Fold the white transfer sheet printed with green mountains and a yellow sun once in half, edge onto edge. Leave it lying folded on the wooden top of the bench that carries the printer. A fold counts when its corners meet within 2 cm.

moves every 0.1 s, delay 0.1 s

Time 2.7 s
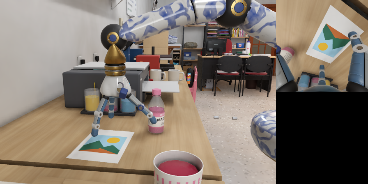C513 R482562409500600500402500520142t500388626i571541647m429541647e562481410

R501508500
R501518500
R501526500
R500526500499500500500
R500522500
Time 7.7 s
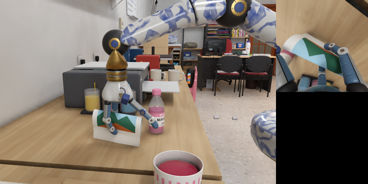C513 R484566409501600500402500520077t500388626i512507647m488507647e562481410

hold
hold
R501500500
R505500501506500499500
R510500501512500498500
R512501499516500497500
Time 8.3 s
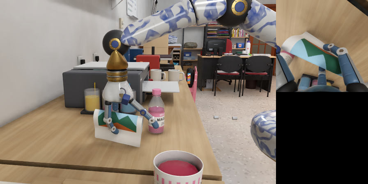C513 R484566409501600503402500520075t500388626i510506647m490506647e562480409

R511502499517500497500
R510505498517500496500
R510508495516500497500
R506510491510500498500
R502512488502500499500
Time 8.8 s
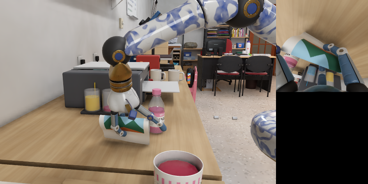C513 R490568409507595532402500520075t500388626i510506647m490506647e563482396

R499512487493500500500
R498511486485500500500
R498508489481501500500
R498506492480501500500
R498505494480501500500
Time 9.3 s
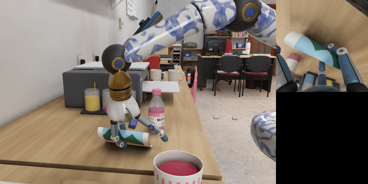C513 R490573402507597522402503520075t500388626i510506647m490506647e561484399

R499504497480501500500
R499503499480501500500
R500502501482500501500
R500502501488500501500
hold
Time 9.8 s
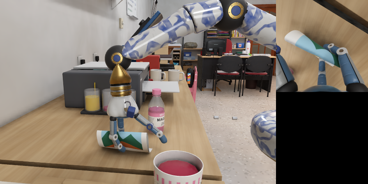C513 R490576399507598484402510519074t500388626i510506647m490506646e561483413

hold
hold
Ri509506500m491505501
Ri509505499m491505499
Ri518510505m490506500
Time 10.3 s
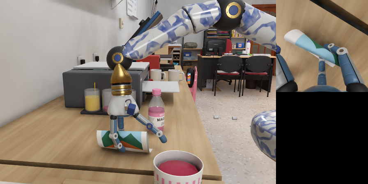C513 R489576399506598480402510518075t500388626i512507647m490505646e561483415

Ri521512505m488507502
Ri521512504m486508503
Ri521513502m485509503
Ri521513499m485509502
Ri521513498m484509503
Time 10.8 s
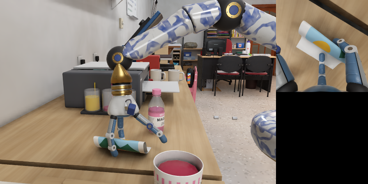C513 R489576399506598480402510518101t500388626i536521652m481510644e561483415

Ri522513495m484509502
Ri521512494m486508503
Ri517510494
hold
R500503502499500499500
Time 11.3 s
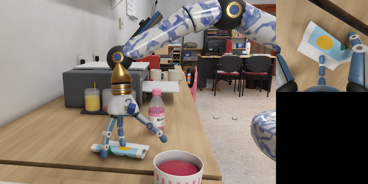C513 R489575399506598480402510518134t500388626i571541647m473515644e561483415

R500502503493500497500i502501499
R500501504487500495500
R499500504484500494500
R499500504484500494500
R499501504484500494500
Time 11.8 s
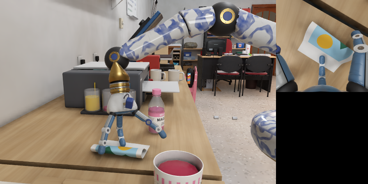C513 R489574400511594466403518516138t500388626i576544644m473516644e559488421

R499501504484500494500
R500502502489500496500m489507503
Rm482510503
Rm480512503
Rm480511502
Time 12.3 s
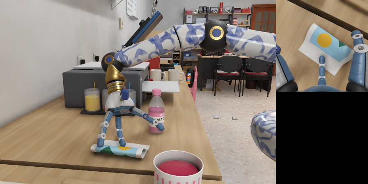C513 R489572401517584449404527512139t500388626i576544644m472516644e556498428

Ri495497502m480511502
Ri493496503m480511502
Ri485491506m480512502
Ri485491505
Ri487493503
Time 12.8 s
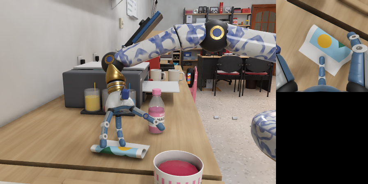C513 R489572400517584449404527512135t500388626i569540648m470517644e557498428

Ri491495501
Ri493496500
Ri493496500
Ri493496499
Ri493496499
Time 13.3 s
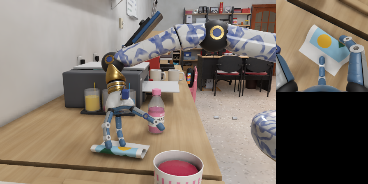C513 R489572400517584449404527512122t500388626i551530650m470517644e557498428

Ri494496499
Ri494496498m480512502
Ri494496498
R500506501501500499500i495497498
R501507499507500501500
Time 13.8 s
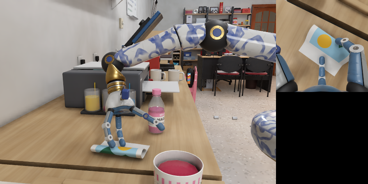C513 R489572400517584449404527512114t500388626i541524648m470517644e557498428

R502508497514500504500
R502508497518500506500m480512502
R502509497518500506500m482511502
R501510497518500506500m489506503
R501510497519500506500m493504504
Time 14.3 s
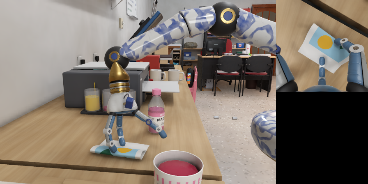C513 R489574399509596473403515518114t500388626i539523647m468519643e559487420

R501510498519500506500m494504504
R501510498518500505500
R501509499511500503500m493504503
Ri499500500
Ri500501501
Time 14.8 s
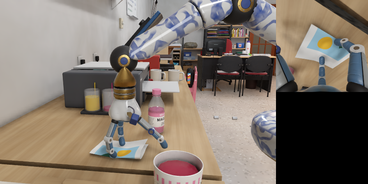C513 R489576398500600498402500520113t500388626i539522646m468518645e563479406

hold
R501506502i499502502
R501500502i499502503
R500492502
R499481501i499501501
R500474500i500499499
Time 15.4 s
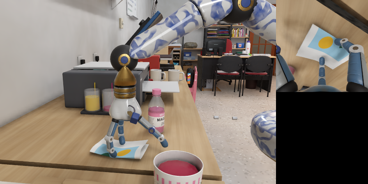C513 R490576399500600498402501520116t500388626i539523648m465520646e563478406

R501481499
R500492500501500500500
hold
Ri500500499
R502501499
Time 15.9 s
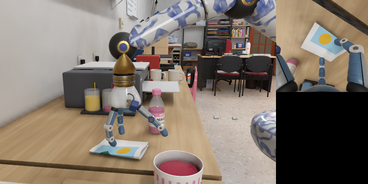C513 R490568399501600500402501520117t500388626i539523647m463521647e565475406

R510502497500501500500
R520503495500503500500
R526507494500505501500
R525512494500504500500
R516514496500503500500
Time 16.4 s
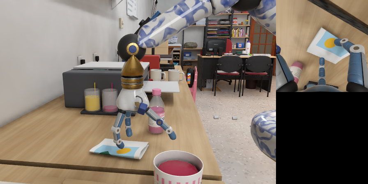C513 R496569397500600500403500524117t500388626i539523646m463521647e569470405

R507513498500501500500
R502512499
R501510500
R500506500
R500501500
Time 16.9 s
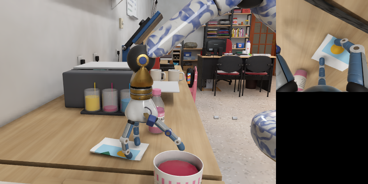C513 R501576396500600500403500526117t500388626i539523646m463521647e569469404

R498494501
R494486502
R481483505
R467487509
R457496512
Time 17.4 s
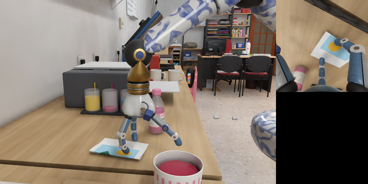C513 R497571397500600500403500526117t500388626i539523646m463521647e569470405

R457504512
R471510508
R487513504
R496512500
R499511500
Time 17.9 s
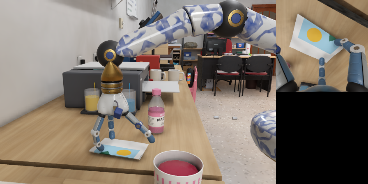C513 R481574401501600500403501526117t500388626i539523646m463521647e559488407

R500508500
R500502500
R500495500
R500487500
R501479500
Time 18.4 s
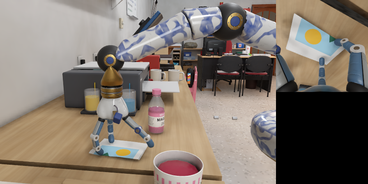C513 R480576401500600500403500526117t500388626i539523646m463521646e558489407

R501477500
R500485500
R500494500
hold
hold
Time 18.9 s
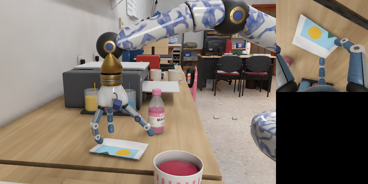C513 R481568401500600500403500526118t500388626i539523646m463521647e560486407

R500484500t500512509i518510500m480512500
R500468500t500537520i523513500m475515500
R500457500t500530518i525514500m474515500
R500456500t500516510i519511500m481511499
R500462500i511506499
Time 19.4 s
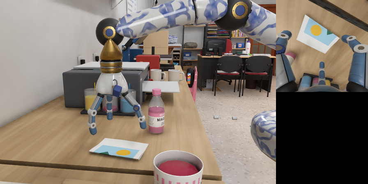C513 R481556401500600500403500526132t500417644i560535647m440535648e561482407

R500470500
R500483500
hold
hold
hold
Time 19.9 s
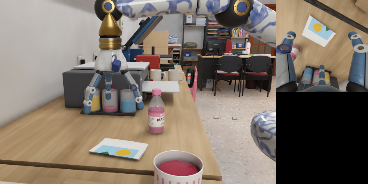C513 R480544401500600500403500526142t500418647i571541646m429541647e562481408

hold
hold
hold
hold
hold
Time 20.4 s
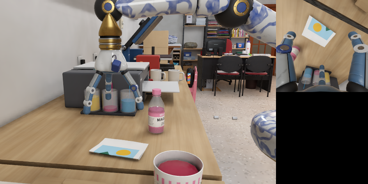C513 R480544401500600500403500526142t500418647i571541646m429541647e562481408

hold
